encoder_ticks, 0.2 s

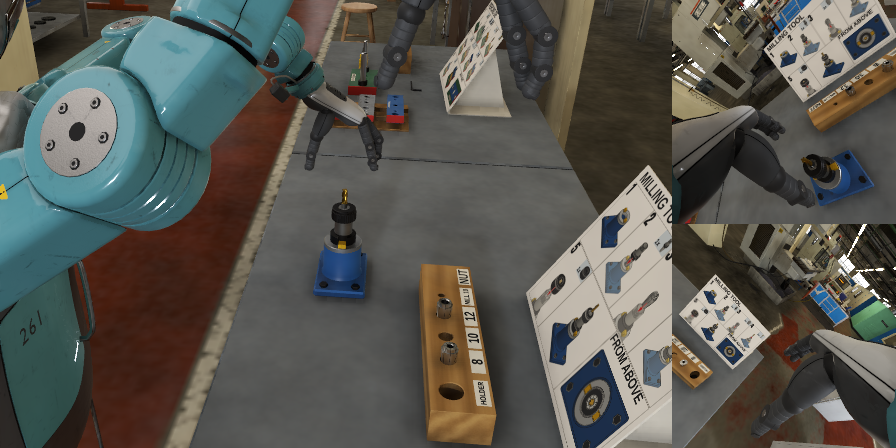R joints 126 2 -45 43 49 -112 30, 564 -104 529, 0 0 -100, 100 0 0, 96, tips 15 -12 123, 21 106 124, 4 106 125. L joints 134 80 -115 112 77 -68 39, 491 412 228, 0 0 -100, -100 -9 0, 92, tips 15 7 124, 22 -101 126, 4 -100 125. Torso joints 307. Base. Camera 450 -661 691, 3 88 -48, 100 -2 3
3483,2072,1539,2543,2607,771,2385,96,15,-12,123,21,106,124,4,106,125,3568,2962,737,3317,2923,1277,2488,92,15,7,124,22,-101,126,4,-100,125,307,0,0,2048

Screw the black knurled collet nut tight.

3482,2071,1539,2543,2607,770,2385,96,15,-12,123,21,106,124,4,106,125,3595,2984,764,3349,2941,1223,2486,96,15,10,124,22,-104,125,4,-104,125,307,0,0,2048
